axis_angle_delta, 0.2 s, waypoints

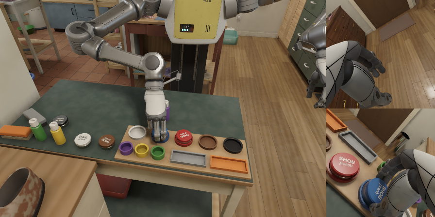R 660 -161 843, 3 0 -100, 100 5 3, 49, tips 13 18 134, 26 83 135, 7 83 135, -11 47 61. L 565 401 922, 0 0 -100, -100 -9 0, 42, tips 14 -21 135, 25 -80 135, 7 -80 135, -12 -81 131. Base. Camera 1193 -138 1376, -78 -2 -63, -2 100 0

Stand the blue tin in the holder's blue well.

right position: 0.0 0.0 -0.2; rotation: -0.28 0.96 -0.01 0.1; gripper: 3.4; thumb: -0.2 1.7 -0.3; index: -0.1 -0.5 0.0; middle: -0.1 -1.0 -0.2; ring: 0.0 0.0 0.0
left position: 0.0 0.0 0.0; gripper: 4.3; thumb: 0.0 0.0 0.0; index: 0.0 0.1 0.0; middle: 0.0 0.0 0.0; ring: 0.0 -0.1 0.0
base: 0.0 0.0 0.0
